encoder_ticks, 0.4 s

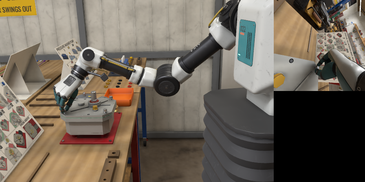R joints 36 24 78 42 -78 -63, 612 -369 1020, 30 -23 -93, 61 79 0, 1, tips 15 35 124, 16 58 126, 7 45 62, -10 42 56, -22 41 51. Torso joints 462. Base. Camera 414 702 1442, -8 -94 -32, -99 10 -4
2458,2320,2934,2522,1164,1333,1,15,35,124,16,58,126,7,45,62,-10,42,56,-22,41,51,462,0,0,2048

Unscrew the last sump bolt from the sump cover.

2505,2349,2853,2652,1108,1115,0,16,52,119,19,41,119,7,45,62,-10,43,56,-21,41,51,462,0,0,2048
